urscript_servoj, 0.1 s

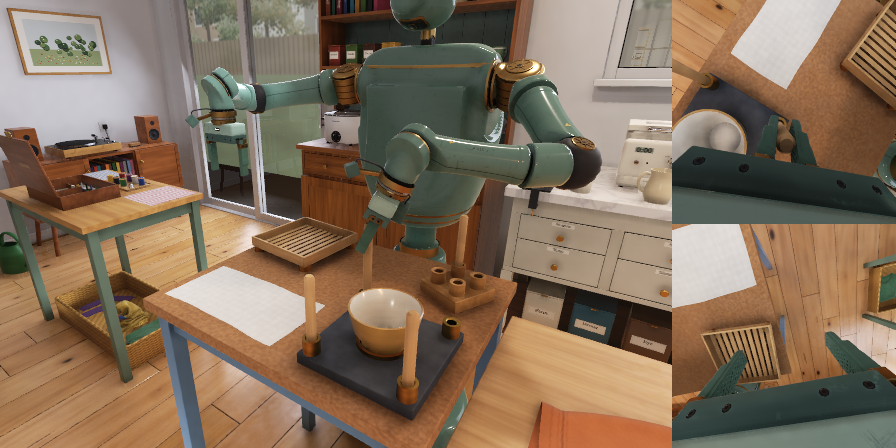R joints 69 69 -59 108 127 -124 79, 422 -383 1089, 0 0 -100, 0 -100 0, 110. L joints 65 36 -68 100 98 -88 14, 488 94 1011, 14 -38 -91, -94 -34 0, 17. Torso joints 414. Base. Camera 1102 480 1334, -75 -55 -36, -59 81 -1
servoj([1.2009, 1.2042, -1.0234, 1.8763, 2.2230, -2.1713, 1.3786]) # right
rq_move(0) # right
servoj([1.1318, 0.6276, -1.1840, 1.7536, 1.7169, -1.5438, 0.2449]) # left
rq_move(215) # left
set_torso([0.414])
set_base([0.000, 0.000, 0.0000])

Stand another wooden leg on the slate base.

servoj([1.1179, 0.6276, -1.1855, 1.7515, 1.7013, -1.5318, 0.2365]) # left
rq_move(254) # left
